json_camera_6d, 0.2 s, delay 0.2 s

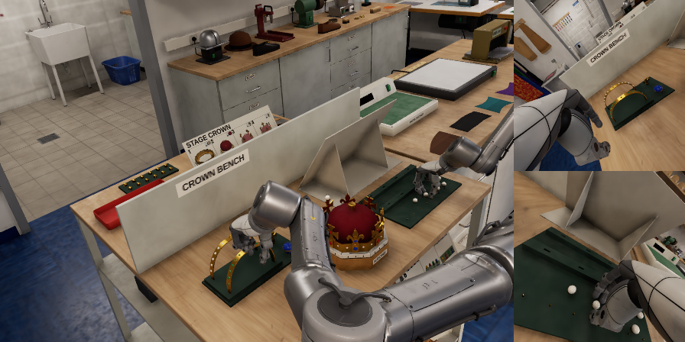R 598 77 1551, 11 86 50, -50 -39 77, 21, tips 15 32 135, 25 69 135, 6 69 136, -11 44 71. L -1 199 1044, 11 86 50, 66 31 -68, 16, tips 15 -28 134, 17 -73 135, 7 -47 80, -11 -44 71. Base. Camera 1797, -11 -86 -50
{"right": {"position": [0.598, 0.077, 1.551], "rotation": [-0.858, 0.336, -0.388, -0.502, -0.387, 0.773], "gripper": 0.021, "thumb": [0.015, 0.032, 0.135], "index": [0.025, 0.069, 0.135], "middle": [0.006, 0.069, 0.136], "ring": [-0.011, 0.044, 0.071]}, "left": {"position": [-0.001, 0.199, 1.044], "rotation": [0.739, -0.407, 0.537, 0.665, 0.311, -0.679], "gripper": 0.016, "thumb": [0.015, -0.028, 0.134], "index": [0.017, -0.073, 0.135], "middle": [0.007, -0.047, 0.080], "ring": [-0.011, -0.044, 0.071]}, "base": [0.000, 0.000, 0.000]}

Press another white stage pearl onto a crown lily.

{"right": {"position": [0.598, 0.077, 1.551], "rotation": [-0.858, 0.336, -0.389, -0.502, -0.388, 0.773], "gripper": 0.007, "thumb": [0.017, 0.039, 0.135], "index": [0.026, 0.062, 0.135], "middle": [0.006, 0.061, 0.136], "ring": [-0.011, 0.044, 0.071]}, "left": {"position": [-0.002, 0.199, 1.044], "rotation": [0.739, -0.407, 0.537, 0.665, 0.311, -0.680], "gripper": 0.016, "thumb": [0.015, -0.028, 0.134], "index": [0.016, -0.073, 0.135], "middle": [0.007, -0.047, 0.080], "ring": [-0.011, -0.044, 0.071]}, "base": [0.000, 0.000, 0.000]}
